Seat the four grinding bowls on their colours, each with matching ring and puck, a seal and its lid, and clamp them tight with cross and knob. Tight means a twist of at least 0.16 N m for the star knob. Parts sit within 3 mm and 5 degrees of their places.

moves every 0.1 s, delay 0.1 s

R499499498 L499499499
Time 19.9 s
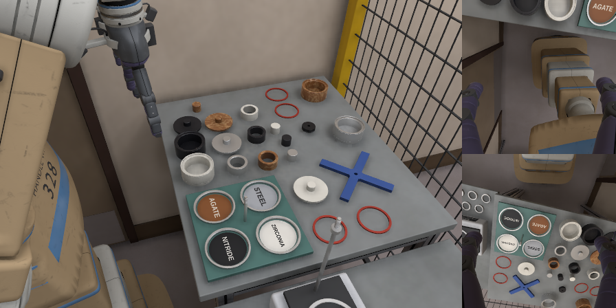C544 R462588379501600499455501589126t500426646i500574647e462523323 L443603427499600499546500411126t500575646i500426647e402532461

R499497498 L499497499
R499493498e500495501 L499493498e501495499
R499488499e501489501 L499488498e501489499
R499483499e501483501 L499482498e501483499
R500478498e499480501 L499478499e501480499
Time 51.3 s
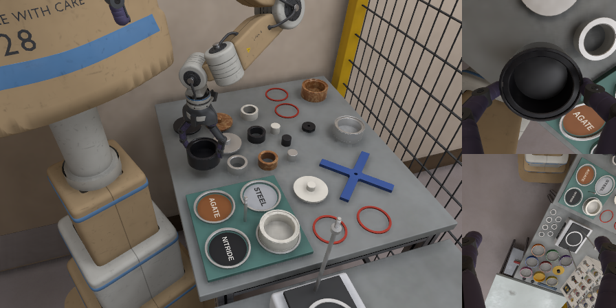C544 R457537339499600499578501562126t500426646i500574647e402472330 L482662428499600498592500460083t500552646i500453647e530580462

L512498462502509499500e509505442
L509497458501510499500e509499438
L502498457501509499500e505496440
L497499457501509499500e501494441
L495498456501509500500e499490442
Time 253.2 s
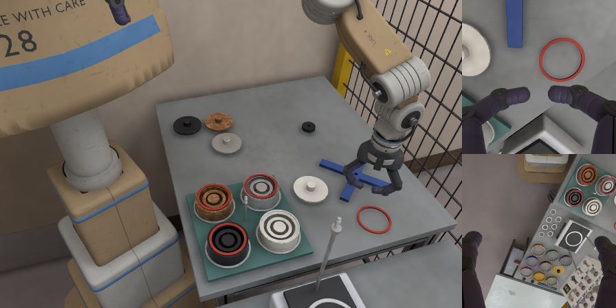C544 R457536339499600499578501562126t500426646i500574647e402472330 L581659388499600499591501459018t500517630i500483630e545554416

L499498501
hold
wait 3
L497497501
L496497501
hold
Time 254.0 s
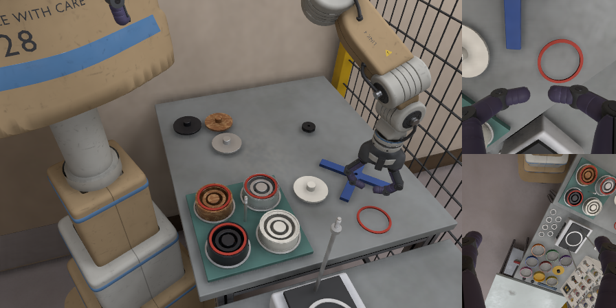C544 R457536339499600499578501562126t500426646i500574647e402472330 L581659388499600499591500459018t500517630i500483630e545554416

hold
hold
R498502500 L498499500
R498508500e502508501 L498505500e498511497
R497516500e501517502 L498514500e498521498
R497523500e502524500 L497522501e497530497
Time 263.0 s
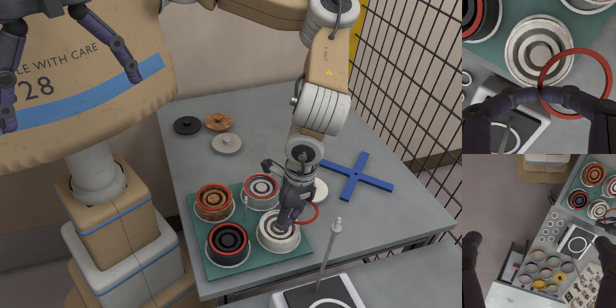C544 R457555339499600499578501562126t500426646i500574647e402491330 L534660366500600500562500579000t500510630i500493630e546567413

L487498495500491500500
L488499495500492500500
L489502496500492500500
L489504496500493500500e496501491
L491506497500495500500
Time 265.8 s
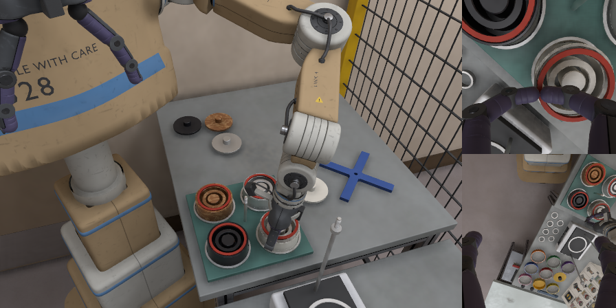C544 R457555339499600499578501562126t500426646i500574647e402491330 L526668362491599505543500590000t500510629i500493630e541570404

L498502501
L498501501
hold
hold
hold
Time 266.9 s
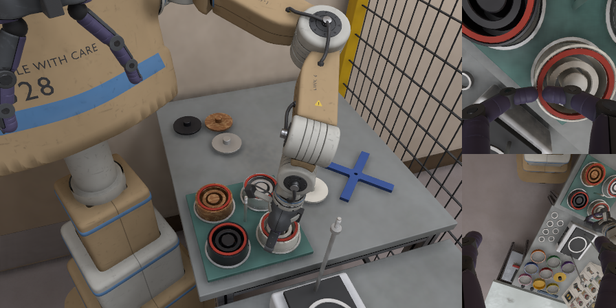C544 R457555339499600499578501562126t500426646i500574647e402491330 L526669362491599504543500590006t500513630i500490630e540571404

hold
hold
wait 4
L499495501
L499490501
L499484501
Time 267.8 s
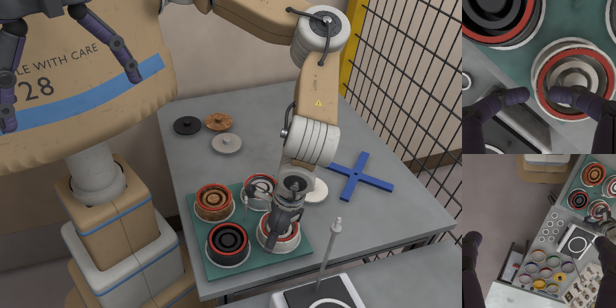C544 R457555339499600499578501562126t500426646i500574647e402491330 L526669362491599504543500590018t500517630i500483631e541571404

L500481502500501500500
L504480507499503499500
L510483515499506498500
L517487523499510497500
L521492529499512497500
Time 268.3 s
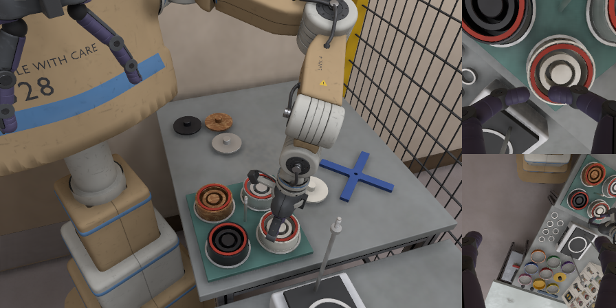C544 R457555339499600499578501562126t500426646i500574647e402491330 L528661365493600503547500589018t500517630i500483631e544566409

L522495529498512497500
L522495528498511497500
L519495525499510497500e507491525
L516496521499509498500
L513496517499508499500
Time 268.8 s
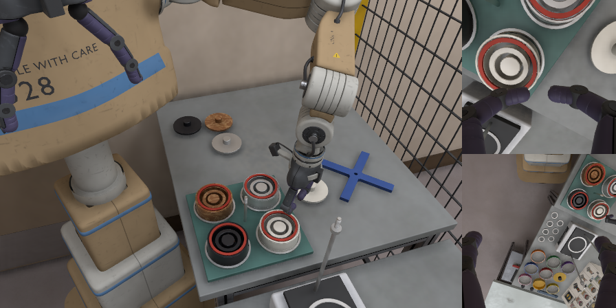C544 R458555339499600499578501562126t500426646i500574647e402491330 L540658379498600501563500577018t500517630i500483631e550562424

L510497514499506499500
L507497510499504499500
L504497507500502499500
L501498504500501499500
hold
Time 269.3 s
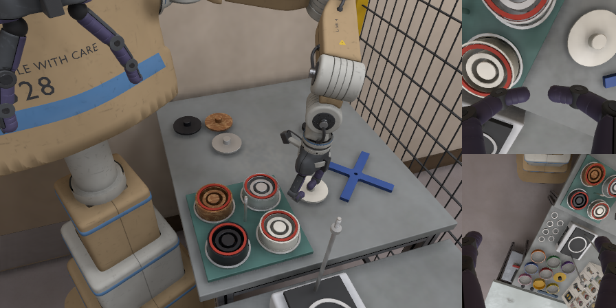C544 R457555339499600499578501562126t500426646i500574647e402491330 L545657385500600499571500571018t500517630i500483631e551560432

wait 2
Lt500502502i500498502
Lt500513511i500486511
Lt500535518i500465518
Lt500547515i500455515
Lt500539506i500460506
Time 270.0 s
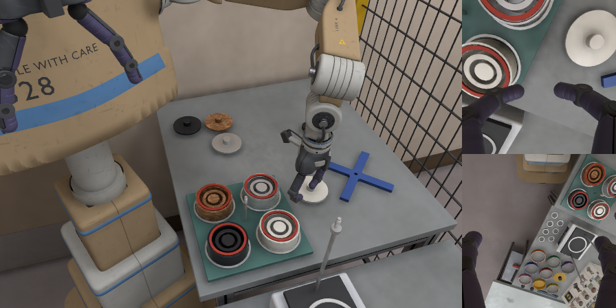C544 R457555339499600499578501562126t500426646i500574647e402491330 L545657386500600499571500571044t500531641i500470641e551560432

Lt500526498i500473498
hold
hold
hold
Lt500501500
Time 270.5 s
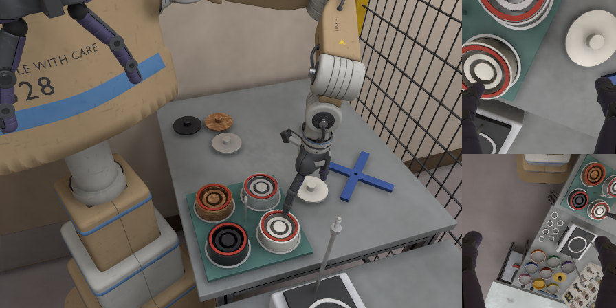C544 R457555339499600499578501562126t500426646i500574647e402491330 L545657386500600499571500571126t500574646i500427647e551560432

Li500499500
L499498502500501500500t500488500i500513500
L501499504500502500500t500487500
L503500509500503500500t500488500i500512500
L504502514500505500500t500492500i500511500
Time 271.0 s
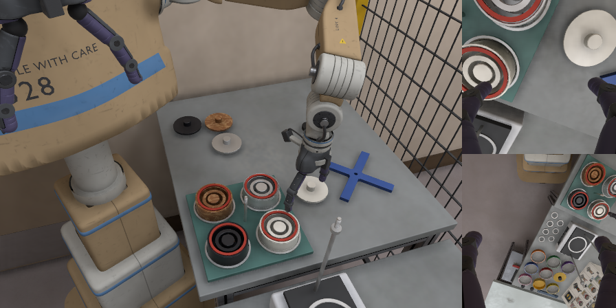C544 R457555339499600499578501562126t500426646i500574647e402491330 L546657387500600499572500569108t500563646i500438647e551560433

L505502517500507500500t500494500i500512500
L507503519500508500500t500495500i500512500
L507502521500508500500t500495500i500511500
L508501521500508499500t500493500i500512500
L508501521500508499500t500492500i500512500
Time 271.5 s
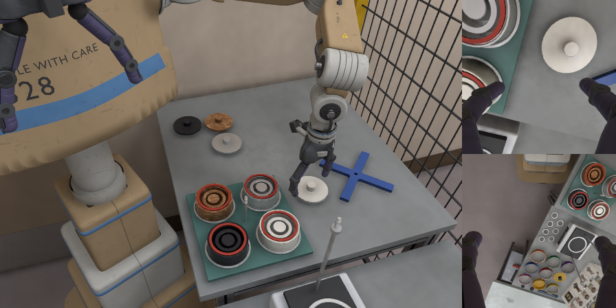C544 R458555339499600499578501562126t500426646i500574647e402491330 L550659396500600499580500559084t500554646i500454647e551560441

L508502520500508500500t500491500i500512500
L508504520500508500500t500492500i500512500
L507508518500507500500t500492500i500505500
L505511514500506500500t500492500i500505500
L504514510500504500500t500489500
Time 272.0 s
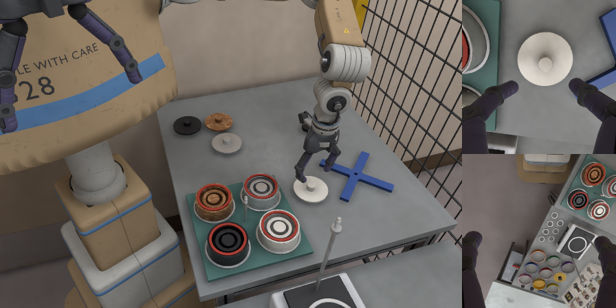C544 R457555339499600499578501562126t500426646i500574647e402491330 L554663406500600499588501548057t500542646i500468647e550560450

L502514506500502499500t500496500i500502500
L500512502t500492498i500515496
L498509500t500495500i500501500
L498506500t500489498i500514497
L498503501t500498501i500494502
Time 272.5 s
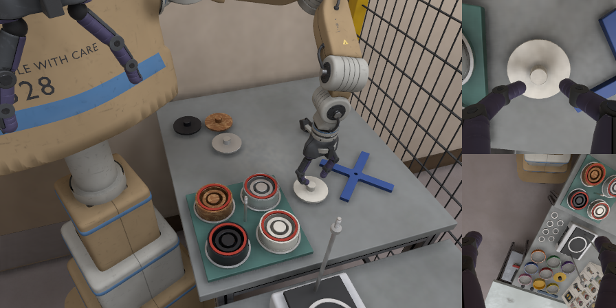C544 R457555339499600499578501562126t500426646i500574647e402491330 L555670408500600500589500545037t500530646i500476645e550563450

hold
hold
hold
Li500498500
L498500500e501498495
L498503500
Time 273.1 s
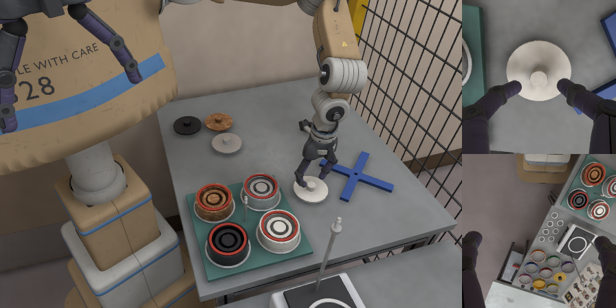C544 R457555339499600499578501562126t500426646i500574647e402491330 L555670408500600499589500545041t500529646i500472647e550564450

L498506500
L498509502
L498509501
L498507501
L498503501
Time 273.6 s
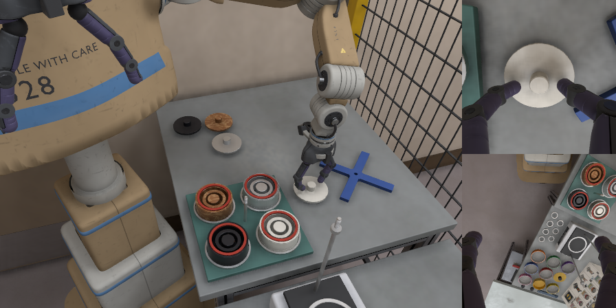C544 R457555339499600499578501562126t500426646i500574647e402491329 L555675408500600499589500545041t500529646i500471647e550565448

hold
L499499500
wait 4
L499498501
hold
hold
hold
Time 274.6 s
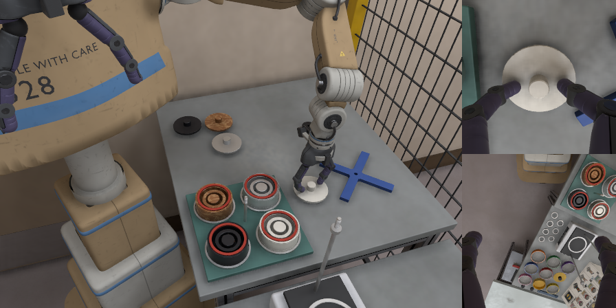C544 R457555339499600499578501562126t500426646i500574647e402491329 L555676408500600499589500545041t500529646i500471647e550566447

Lt500494500i500506500
hold
hold
Lt500494500i500506500
Lt500494500i500506500
Lt500494500i500506500
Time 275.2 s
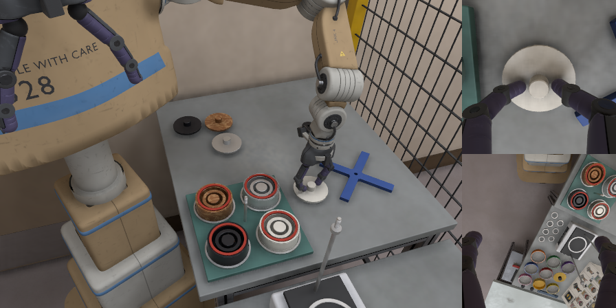C544 R457555339499600499578501562126t500426646i500574647e402491329 L555676408500600499589500545027t500521646i500478647e550566447

Lt500494500i500506500
Lt500498499i500502499
Lt500492496i500512495
Lt500485493i500523490
Lt500480491i500529486
L499498500
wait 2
L499495500
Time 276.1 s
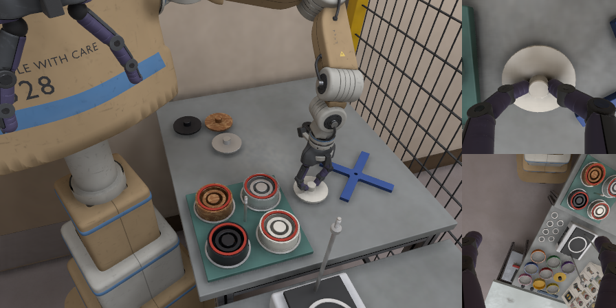C544 R457555339499600499578501562126t500426646i500574647e402491329 L555676408500600499589500545017t500517646i500483646e550566447

L499492500
L499488499
L499484499
L499478499
L499475500
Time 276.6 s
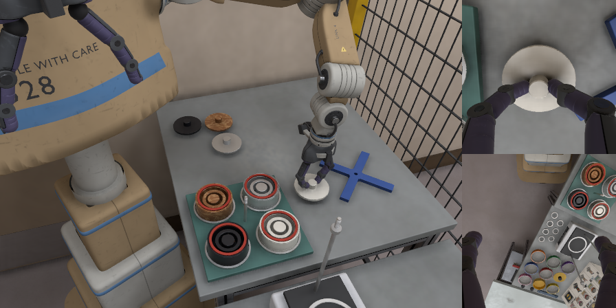C544 R458555339499600499578501562126t500426646i500574647e402491329 L555673408501600499589500545017t500517646i500483646e550564449

L499472500
L497470499
L492472491
L487476483
L481484474
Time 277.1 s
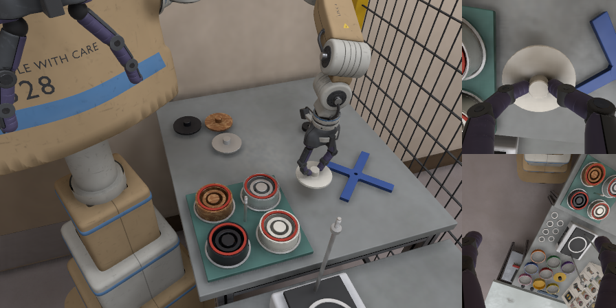C544 R458555339499600499578501562126t500426646i500574647e402491329 L554660407501600499589500545017t500517646i500483646e550559452

L478493470
L477498469e503502465
L477498470
L478497472
L480497474
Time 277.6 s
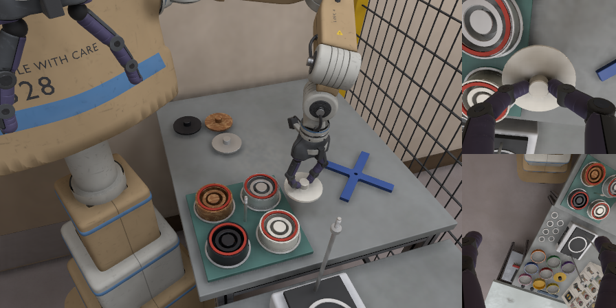C544 R458555339499600499578501562126t500426646i500574647e402491330 L544657392501600500589500545017t500517646i500483646e551559438

L482497475
L483498477
L484497479
L484497481
L486497483
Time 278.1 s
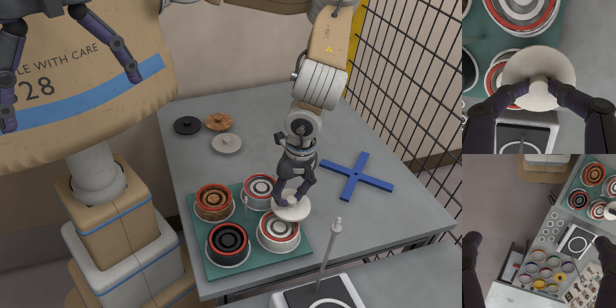C544 R457555339499600499578501562126t500426646i500574647e402491330 L535657379500600500589500545017t500517646i500483646e550561424

L488498485
L490499487e496500484
Re502501501 L491501490
L494503494
L496505497
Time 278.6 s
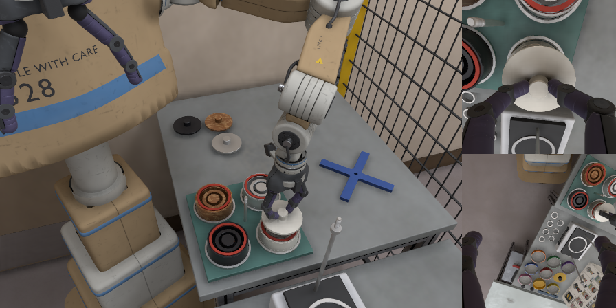C544 R457555339499600499578501562126t500426646i500574647e402491330 L530658372500600500589500545017t500517646i500483646e547561415

L497505500
L498502500
hold
L499498500
hold
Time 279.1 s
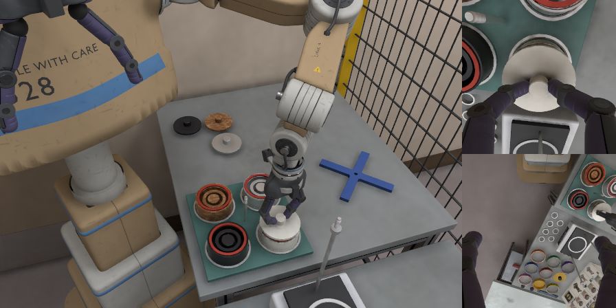C544 R458555339499600499578501562126t500426646i500574647e402491330 L529661371500600499589500545017t500517646i500483646e547563414

hold
L498498501
L498499502
L499501502
L499502501
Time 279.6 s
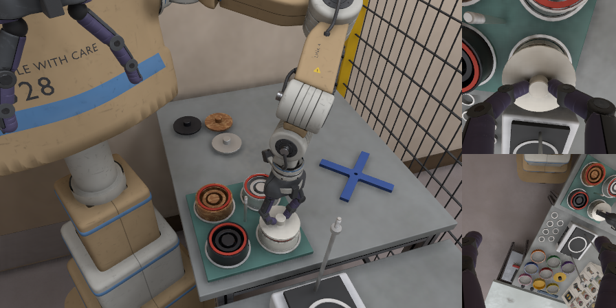C544 R457555339499600499578501562126t500426646i500574647e402491330 L529661371500600499589500545017t500517646i500483646e547563414

L499502500
L499501500
L499500500
hold
L499499500
hold
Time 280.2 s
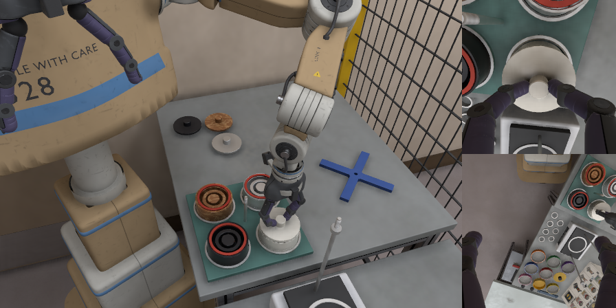C544 R457555339499600499578501562126t500426646i500574647e402491330 L529663371500600499589500545017t500517646i500483646e546565414

hold
L498500500t500486494i500521491
Lt500495498i500508497
Lt500501500i500499500
Lt500503500i500497500
Lt500505500i500495500
Lt500510500i500490500
Lt500511500i500488500
Lt500511500i500489500
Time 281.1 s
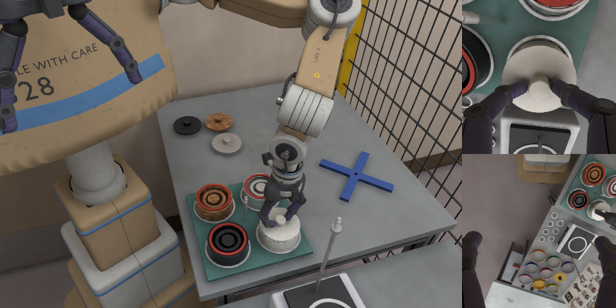C544 R457555339499600499578501562126t500426646i500574647e402491330 L529663371500600499589500545027t500522646i500478646e546565414

L499499501t500507500i500492500
Lt500501500i500498500
Lt500491499i500511499
Lt500483496i500523494
Lt500479494i500530490
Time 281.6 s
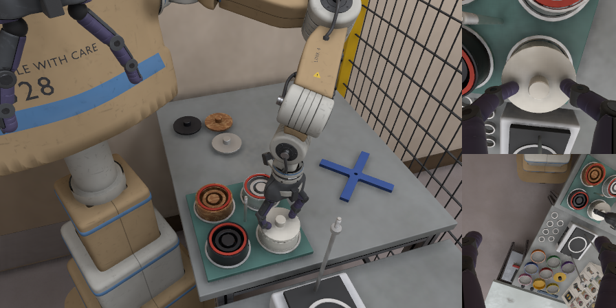C544 R457555339499600499578501562126t500426646i500574647e402491330 L529663371500600499589500545044t500531646i500470646e546565414

Lt500504502i500494502
Lt500510503i500486504
Lt500511503i500484504
Li500492502
Lt500504501i500495501
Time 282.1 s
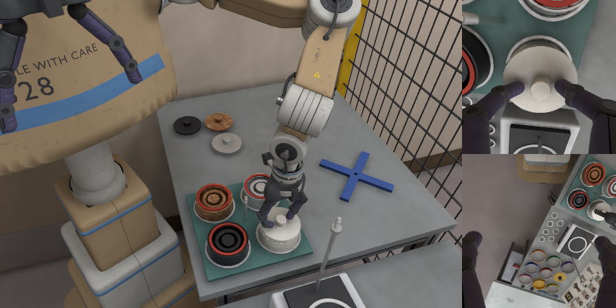C544 R457555339499600499578501562126t500426646i500574647e402491330 L529663371500600499589500545037t500528646i500474646e546565414

hold
L498500499t500501500
L497500499
Lt500499500
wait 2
R498497501 L497498500t500498500
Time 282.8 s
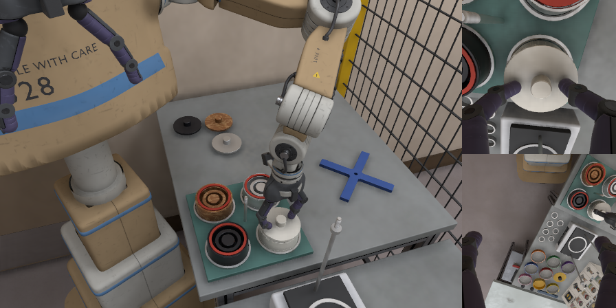C544 R457555339499600499578501562126t500426646i500574647e402491330 L529663371500600499589500545043t500531646i500472646e546565414

R498490501e501492501 L497491500i500498501e499504504
R498482500e501483500 L498482500e498503508
R498474500e501477502 L499475501i500502500e497497508
R497473501e502477505 L499473501e497493505
R498473501e501477505 L499472500i500502499e497491504
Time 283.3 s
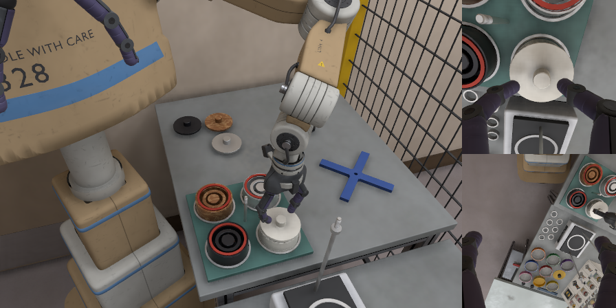C544 R457547339499600499578501562126t500426646i500574647e402485331 L529656371500600499589500545042t500529646i500470647e546565416

R498478500e502479500 L498477500e496492503
R498486500e503484494 L498485500e495496502
L498493500
hold
hold
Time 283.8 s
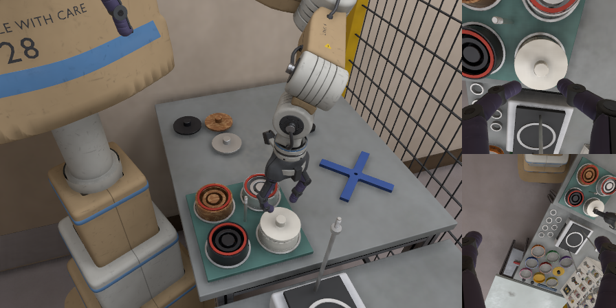C544 R458540339499600499578501562126t500426646i500574647e402475330 L529648371500600499589500545041t500529646i500472646e544562418

hold
hold
R497499500 L499498503500501500500
L499499507
L499500513500502500500e504495509
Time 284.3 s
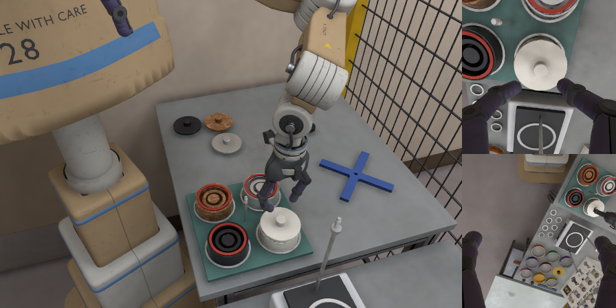C544 R457540339499600499578501562126t500426646i500574647e402475330 L529648372500600499590500544041t500529646i500472646e544562419

L499500518500503500500
L499500523500503500500e506493517
L498501527500504500500
L498501532500505500500
L498502536500506500500
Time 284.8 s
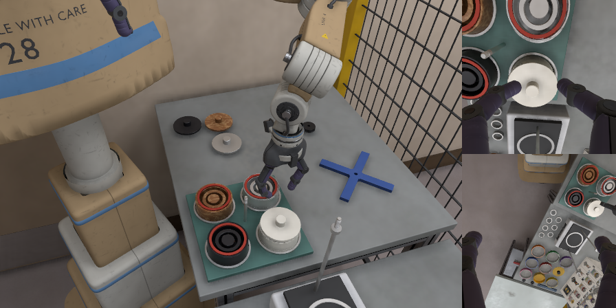C544 R457540339499600499578501562126t500426646i500574647e402475330 L529649383500600499592500539041t500529646i500472646e547559427

L497502541500507500500
L494503545501507500500
L490505547501508500500
L486507546500509500500
L483509544500509500500
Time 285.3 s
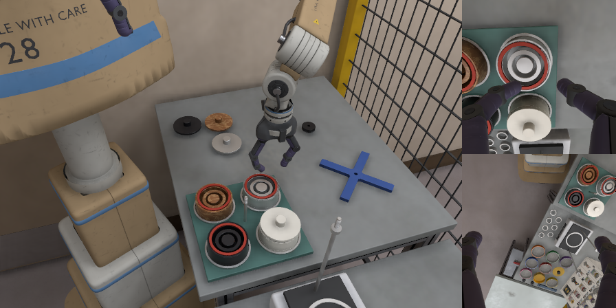C544 R457540339499600499578501562126t500426646i500574647e402475330 L526652405501600499596500527041t500529646i500472646e548558446

L480510543500508501500
L478510543500508501500
L476509543500509500500
L477508540500509500500
L477508538500508500500
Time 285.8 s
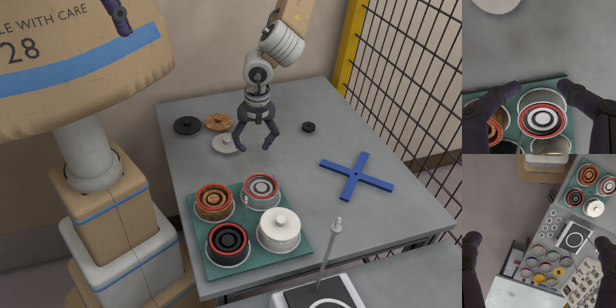C544 R457540339499600499578501562126t500426646i500574647e402475330 L516658427500600500599500511041t500529646i500472646e544557464

L478507534499507500500
L479507532499507500500
L481508531499506500500
L484508528500505500500
L486509523500504500500
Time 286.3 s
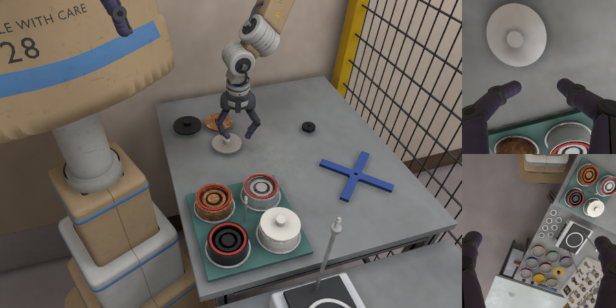C544 R457540339499600499578501562126t500426646i500574647e402475330 L506662445500600500600500499041t500529646i500472646e538554476

L487510518499503500500
L488511515499502500500
L489511512
L491510509
L493508507
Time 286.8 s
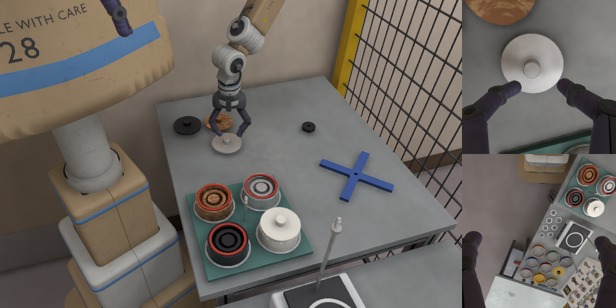C544 R457540339499600499578501562126t500426646i500574647e402475330 L500669453500600500600500495041t500529646i500472646e536557478

L495505505
L496503502500501500500
L497501501
hold
hold
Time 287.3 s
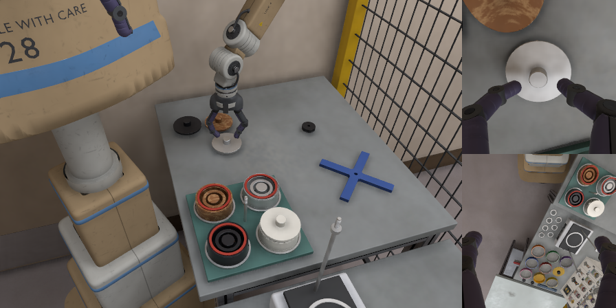C544 R457540339499600499578501562126t500426646i500574647e402475330 L498671455499600500600501494041t500529646i500472646e535559478

hold
L498502500e502503496
L498505501
L499507500
L498508501
L498506501
